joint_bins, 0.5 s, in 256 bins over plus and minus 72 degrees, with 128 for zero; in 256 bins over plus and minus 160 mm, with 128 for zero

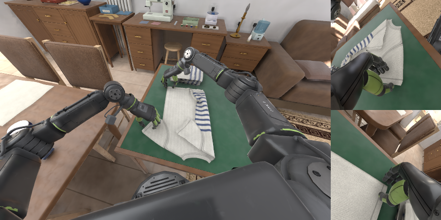R joints 75 29 -70 51 101 -69 -55, 634 -173 773, -1 -2 -100, 36 93 -2, 30, tips 15 24 124, 21 70 125, 4 70 125, -13 70 122, -28 72 110. L joints 64 27 -69 104 93 -75 -42, 382 1 775, 0 0 -100, 35 94 0, 35, tips 15 -22 125, 21 -72 125, 4 -72 125, -12 -73 122, -28 -75 109. Torso joints 281. Base. Head -14 52. Camera 107 -8 1243, 59 -16 -79, -24 -97 1

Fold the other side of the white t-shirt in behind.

126 127 128 126 128 129 126 81 128 128 128 128 128 128 128 128 128 128 128 128 128 128 128 126 128 127 127 126 129 126 92 128 128 128 128 128 128 128 127 128 128 128 128 128 128 128 128 128 128 128 128 128
